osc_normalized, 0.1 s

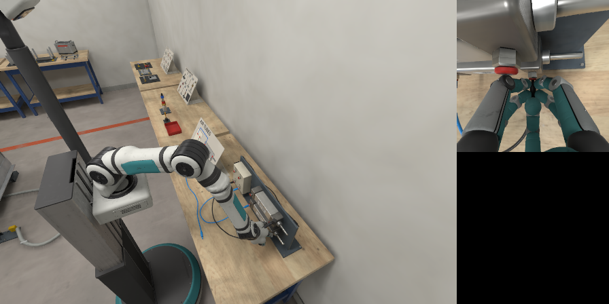R 615 -298 83, 53 15 -84, -69 -50 -52, 18, tips 0 -18 146, 17 -6 146, 6 10 142, 12 -17 93, -11 -3 142. Base. Camera 223 -696 1090, 33 68 -65, 90 -43 1

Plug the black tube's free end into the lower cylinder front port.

[0.000, 0.000, 0.000, 0.000, 0.000, 0.000, 0.67, 0.000, 0.000, 0.000, 0.000, 0.000, 0.000, 0.000, 0.000, 0.000, 0.000, 0.000, 0.000, 0.000, 0.000, 0.000, 0.000, 0.000, 0.000]
